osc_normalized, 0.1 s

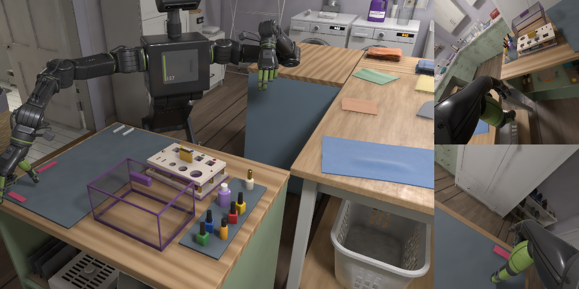R 576 -640 47, 0 0 -100, 63 -77 0, 71, tips 15 -12 123, 16 105 124, 6 42 77, -10 40 66, -21 39 59. L 400 249 204, 1 0 -100, -91 42 -1, 32, tips 15 -23 124, 24 -70 125, 7 -70 125, -10 -41 66, -21 -39 60. Base. Camera 1575 -387 698, -81 31 -50, 35 94 1

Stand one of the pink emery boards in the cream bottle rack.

[0.000, 0.000, 0.000, 0.000, 0.000, 0.000, -0.50, 0.000, 0.000, 0.000, 0.000, 0.000, 0.000, 0.000, 0.000, 0.000, 0.000, 0.000, 0.000, 0.000, 0.000, 0.000, 0.000, 0.000, 0.000, 0.000, 0.000, 0.000, 0.33, 0.000, 0.000, 0.000, 0.000, 0.000, 0.000, 0.000, 0.000, 0.000, 0.000, 0.000, 0.000, 0.000, 0.000, 0.000, 0.000, 0.000, 0.000]
